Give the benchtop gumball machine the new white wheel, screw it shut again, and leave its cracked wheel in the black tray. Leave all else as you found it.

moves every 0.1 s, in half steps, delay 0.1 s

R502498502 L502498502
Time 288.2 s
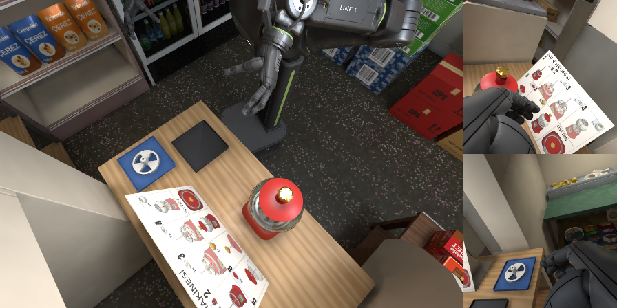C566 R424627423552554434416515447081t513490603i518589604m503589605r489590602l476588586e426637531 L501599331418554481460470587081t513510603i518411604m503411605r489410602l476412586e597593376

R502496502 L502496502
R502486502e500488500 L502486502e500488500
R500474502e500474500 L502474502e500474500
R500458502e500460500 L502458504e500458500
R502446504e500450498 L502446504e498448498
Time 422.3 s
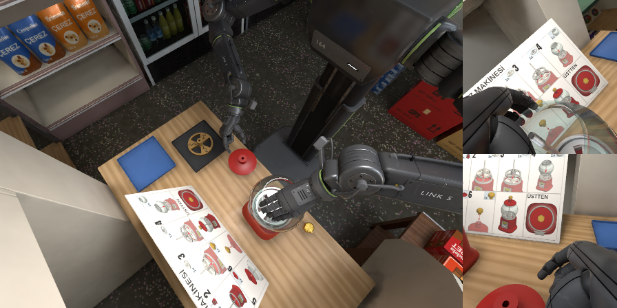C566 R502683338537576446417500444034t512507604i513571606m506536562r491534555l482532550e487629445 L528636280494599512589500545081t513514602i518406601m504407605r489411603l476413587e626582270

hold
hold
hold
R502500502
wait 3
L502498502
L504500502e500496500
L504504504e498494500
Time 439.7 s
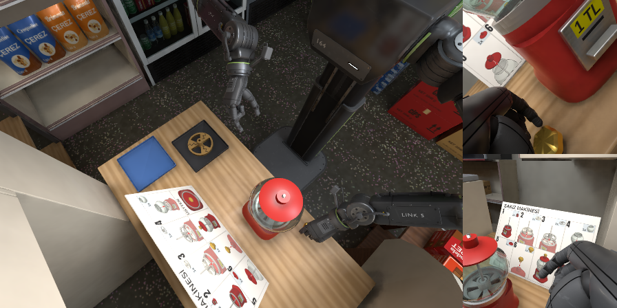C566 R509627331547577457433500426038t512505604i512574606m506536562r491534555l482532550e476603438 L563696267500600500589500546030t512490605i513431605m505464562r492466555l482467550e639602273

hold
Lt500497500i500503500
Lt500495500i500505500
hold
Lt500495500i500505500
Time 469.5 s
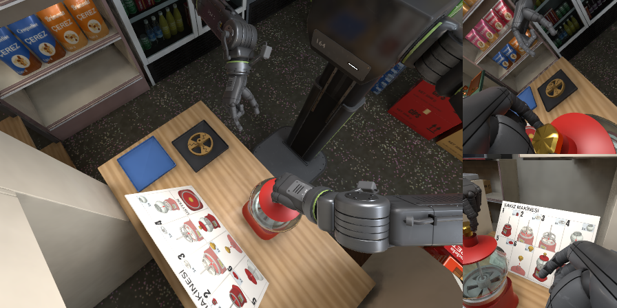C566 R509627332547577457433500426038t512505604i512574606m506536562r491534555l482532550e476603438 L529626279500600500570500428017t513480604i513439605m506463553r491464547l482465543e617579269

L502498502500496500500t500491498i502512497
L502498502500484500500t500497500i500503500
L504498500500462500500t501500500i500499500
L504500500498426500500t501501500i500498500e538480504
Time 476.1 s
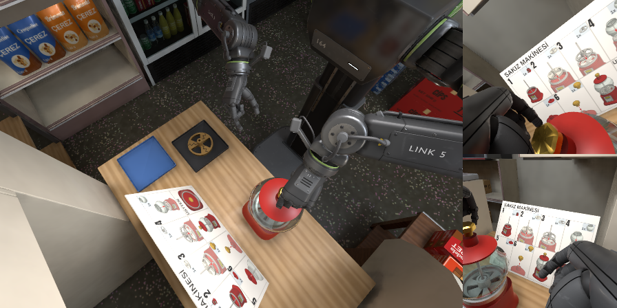C566 R509627331547577457433500426038t512505604i512574606m506536562r491534555l482532550e476603438 L529627280500600502540498592028t513488604i513432606m506463561r492466553l482467548e607558276

L504494502494362498500r500500502e357398608
L502492500494400498500e396432588
L502492502496444498500r500500502
hold
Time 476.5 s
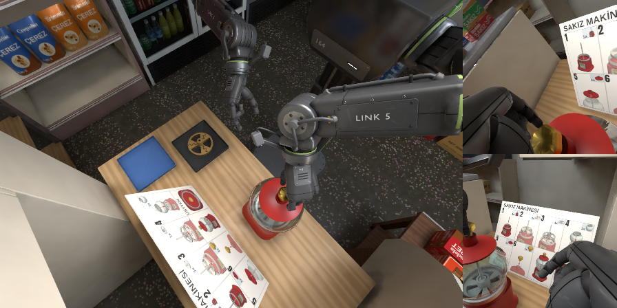C566 R508627332548577457433500426038t512505604i512574606m506536562r491534555l482532550e476603438 L529626280500600500478500597028t513488604i513432606m505464562r492466555l482467550e589544291

hold
hold
hold
hold
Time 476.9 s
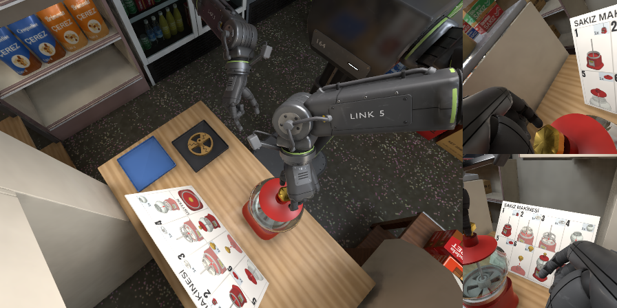C566 R509627332547577457433500426038t512505604i512574606m506536562r491534555l482532550e476603438 L529626279500600500475500597028t513488604i513432606m505464562r492466556l482467550e588544291

Lt500498501i500502500
Lt500495501i500505500
Lt500495500i500505500
Lt500495500i500506500
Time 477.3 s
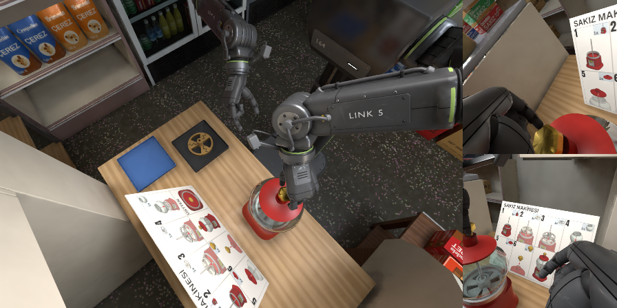C566 R509627332547577457433500426038t512505604i512574606m506536562r491534555l482532550e476603438 L529626280501600500475500597022t513485605i513436606m505464562r492466556l482467550e588544291

Lt500495500i500506500
Lt500500499i500506500
Lt500501500i500504500
Lt500493498i501507498r500500499
Lt501485497i502513496m501500498r500500497l500500498
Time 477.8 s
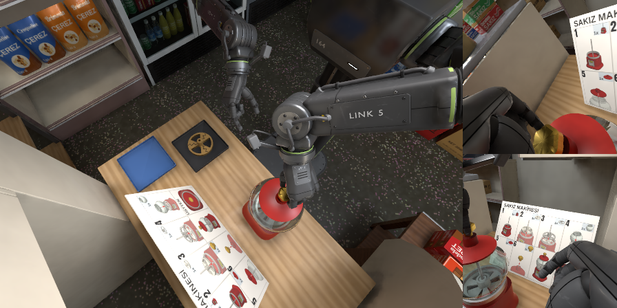C566 R509627332547577457433500426038t512505604i512574606m506536562r491534555l482532550e476603438 L529626280501600500475500597020t513484605i513440606m505464562r492466556l482467550e588544291

Lt501479495i502518494m501500497
L502498502498502500500i502517495l501500498
L502498500498512500500m500500497r500500498l501500498e502492506
L502498500500528500500m500500497r500500498
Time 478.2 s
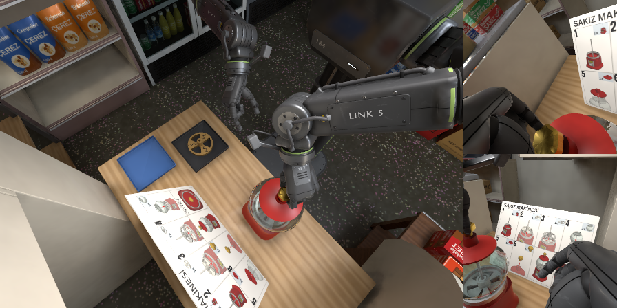C566 R509627332547577457433500426038t512505604i512574606m506536562r491534555l482532550e476603438 L529626280501600499477501597017t513483604i512441605m506464559r492466553l483467548e588544292

L502498500500564500500r500500498l500500498e541488488
L502500500502600500500m500500497r500500498l500500498e582514454
L502500502502626500500e618558418
L502500502502636500500m500500497r500500498l500500498e639604401
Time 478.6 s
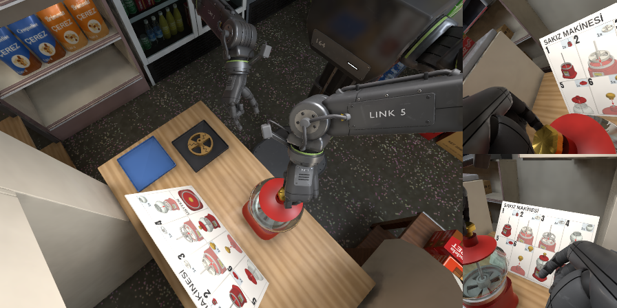C566 R509627332548577457433500426038t512505604i512574606m506536562r491534555l482532550e476603438 L529626280501600500527499596017t512482604i512440605m506464555r492466550l482467545e600545285

L502500500500638502500e641632408
L504500500500638502500t502483496m500499498r499499498l500499498e627632433
L504500500500636502500
L502500500500634502500
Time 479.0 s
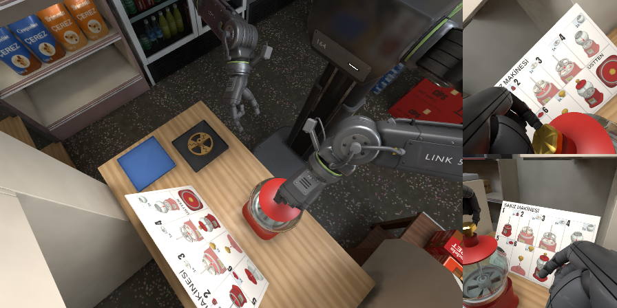C566 R509627331547577457433500426038t512505604i512574606m506536562r491534555l482532550e476603438 L529626279502600500589498546017t513481604i512440605m506463553r492465548l482466543e621565273

L502498500502634504500
L500500500502632504500t501484496i503519495m500499500r500499499l500499500
L500500500504634504500
L500500502504636502500
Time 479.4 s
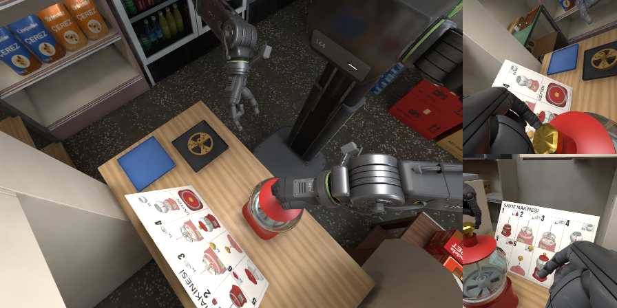C566 R509627332547577457433500426038t512505604i512574606m506536562r491534555l482532550e476603438 L529626279502600498595498469017t514481604i513439605m506462553r491465547l482465543e624574271

L500498504504608502500e442528493
L502498504504564502500t499485496r500499500
L502498504504526502500
hold
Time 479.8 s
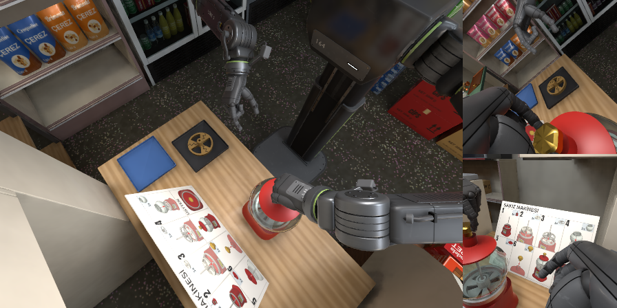C566 R509627332547577457433500426038t512505604i512574606m506536562r491534555l482532550e476603438 L529626279500600499570500429017t514480604i513439605m506462553r492464547l482465543e617578270

hold
hold
L502500504500486498500t500490498i502513497
L504500502500468498500t500498500i500503500
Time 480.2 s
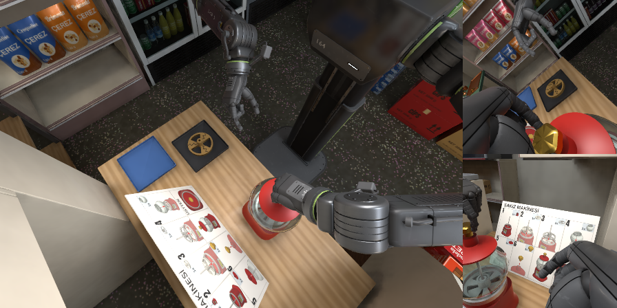C566 R509627332547577457433500426038t512505604i512574606m506536562r491534555l482532550e476603438 L529626279500600500571500430018t513481604i513439605m506462553r492464547l482465543e617578270

L504500502500432500500t501501500i500499500
L504500500498398500500t501501500i499498500e546468508
L504498502498376502500t501502500i500498500
L502496504500368502500t500503500i500499500
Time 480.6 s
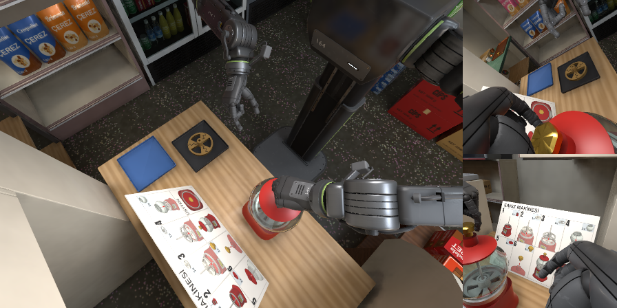C566 R509627332547577457433500426038t512505604i512574606m506536562r491534555l482532550e476603438 L529627279502600499597498474021t513482604i512436606m506462553r492464547l482465543e624573271

L502496506500366504500t500506500i500495500m500501502r500500501l500500501e498468508
L500496504498364504500t500506500m500501505r500502505l500500503
L498496500496360504500i500496499m500502506r500501503l500501503
L498494500496358504500i500499500m500501506r500502505l501502505e409452515
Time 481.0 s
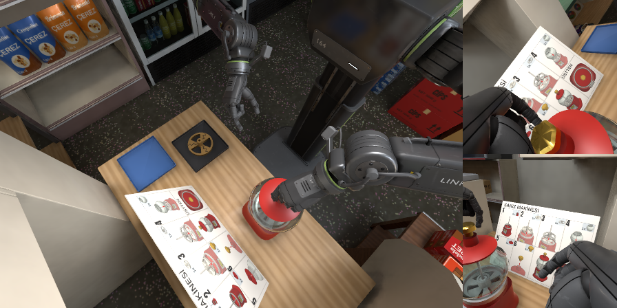C566 R509627332547577457433500426038t512505604i512574606m506536562r491534555l482532550e476603438 L530627279502600501586498552028t513488604i513431605m506463557r492465551l482465545e621568272

L498496502496358502500i500501500m500500505r500501504l501502503e384424534
L500496504496360500500e365400561
L500496504494360498500l500500501e356390588
L502494502494364498500r500500501l500500502e359400604
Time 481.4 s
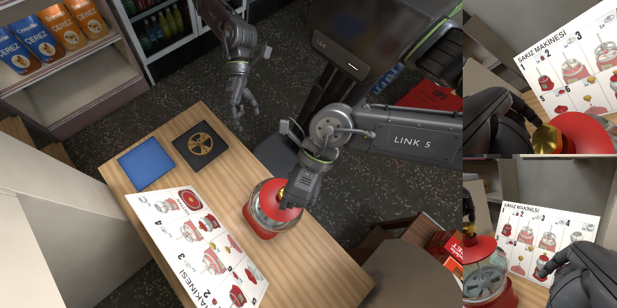C566 R509627331547577457433500426038t512505604i512574606m506536562r491534555l482532550e476603438 L529627280500600502519498598029t513489604i513432605m506463562r492466554l482467549e601553280

L502492502494400498500r500500501e398432583
L502492500496444500500e443466551
L504496500
hold
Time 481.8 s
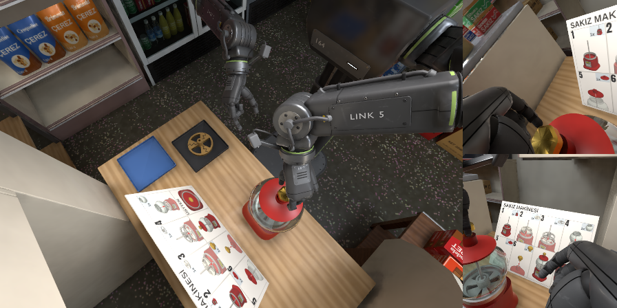C566 R508628332548577457433500426038t512505604i512574606m506536562r491534555l482532550e476603438 L529626280500600500476500597029t513489604i513432605m506463562r492466555l482467550e589545290

hold
hold
hold
Lt499498500i500502500
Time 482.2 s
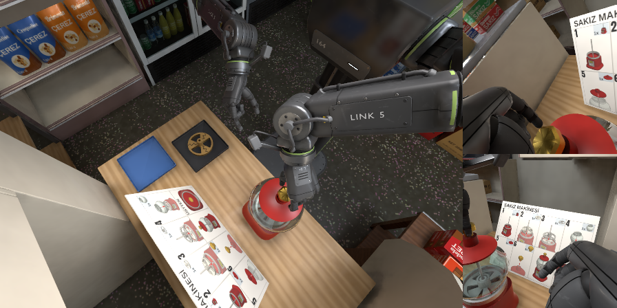C566 R509627332547577457433500426038t512505604i512574606m506536562r491534555l482532550e476603438 L529626279500600500475500597029t513489604i513432605m506463562r492466555l482467550e588544291

Lt499495500i500505500
Lt500495500i500505500
Lt500495500i500505500
Lt500496500i500506500
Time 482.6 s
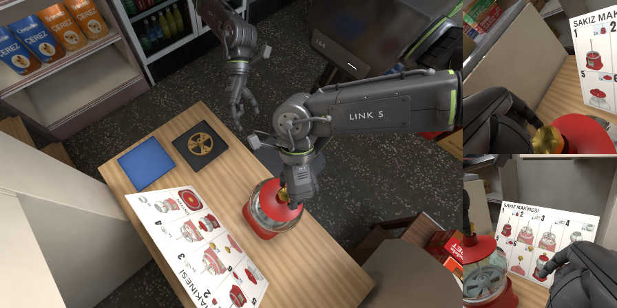C566 R509627332547577457433500426038t512505604i512574606m506536562r491534555l482532550e476603438 L529626280500600500475500597023t512485604i513437605m506463562r492466555l482467550e588544291

Lt500501500i500506500
Li500506500
Lt501494499i501506499l500500499
Lt501487498i502512497m500500498r500500498l500500498
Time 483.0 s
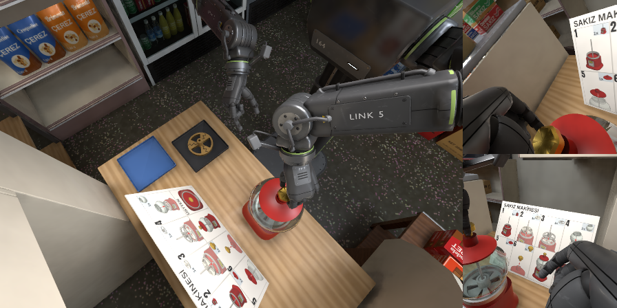C566 R509627332547577457433500426038t512505604i512574606m506536562r491534555l482532550e476603438 L529626279500600500475500597021t512485604i512441606m506463562r492466555l482467550e588544291

Lt502480495i503518494m500500497
L502498502500502500500t501481496r500500497l501500498
L500498502500512500500t501481495i502518494m500500497l501499498e500494504
L500498500500528500500m500500497r500500498
L502498500500564500500t502481496r500500498l500500498
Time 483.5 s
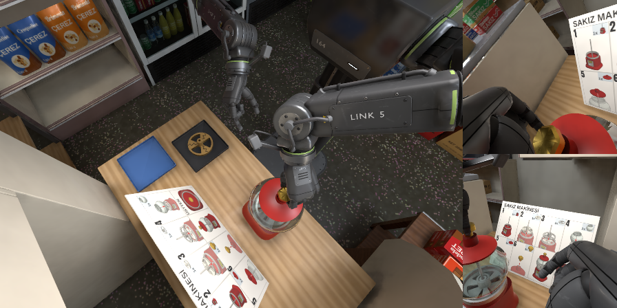C566 R509627332547577457433500426038t512505604i512574606m506536562r491534555l482532550e476603438 L529626279500600500479500598018t512483604i512442605m506463558r492466552l483467547e589544291

L502498502500600500500m500500497r500500498l500500498e580516456
L502500502500626500500e616558422
L500500502500636500500m500500498r500500498l500500498e635602407
L502498502500638502500m500500498r500500498e636628415
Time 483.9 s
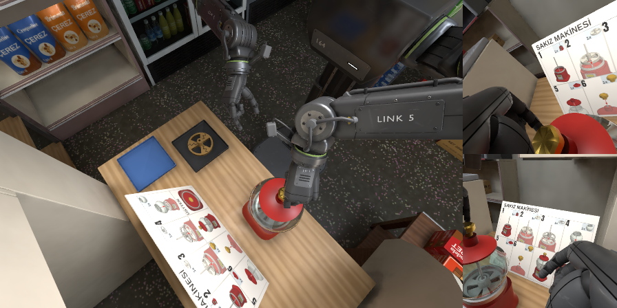C566 R509627332547577457433500426038t512505604i512574606m506536562r491534555l482532550e476603438 L529626280501600500537499593017t512482604i512441605m506463555r492466550l482466545e606551280

L502498500500638502500e623618439
L502498502500636502500e596598463
L502500502500634502500t500483496m500499499r500499499l500499499
L502498502502632502500
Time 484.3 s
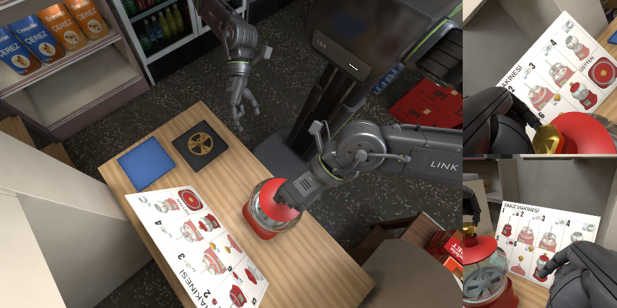C566 R509627331547577457433500426038t512505604i512574606m506536562r491534555l482532550e476603438 L529627279502600499593498536017t513481604i512440605m506463553r492466549l482466544e624568272

L502498502502632502500
L500498502504634502500
L502500504504636502500t500485496r500499499l500499499
L502498504506608504500
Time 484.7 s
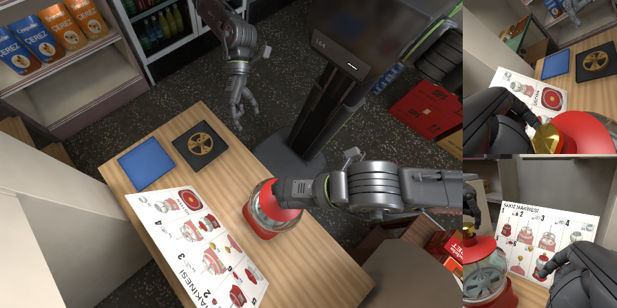C566 R508627332547577457433500426038t512505604i512574606m506536562r491534555l482532550e476603438 L529626279502600498591497459017t513480604i512440605m506462553r492465548l482465543e621576270

L502498504506564504500
hold
L504498504
hold
